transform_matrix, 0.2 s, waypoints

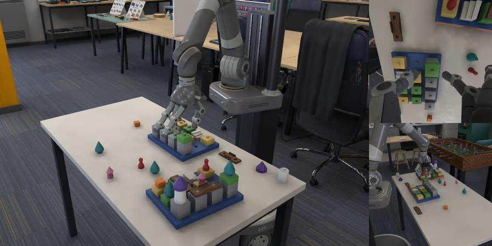R 436 316 137, 0 0 -100, 96 29 0, 57, tips 0 -41 176, 30 124 157, 0 39 178, -30 123 159. Base. Camera 854 1399 684, -32 -85 -42, -94 35 0
matrix: -0.289 0.957 0.004 0.436 0.957 0.289 0.001 0.316 -0.001 0.004 -1.000 0.137; gripper: 0.057; thumb: 0.000 -0.041 0.176; index: 0.030 0.124 0.157; middle: 0.000 0.039 0.178; ring: -0.030 0.123 0.159
base: 0.000 0.000 0.000

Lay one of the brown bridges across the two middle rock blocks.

matrix: -0.288 0.958 0.002 0.406 0.958 0.288 -0.002 0.330 -0.002 0.001 -1.000 0.147; gripper: 0.058; index: 0.030 0.125 0.157; middle: 0.000 0.040 0.178; ring: -0.030 0.125 0.156
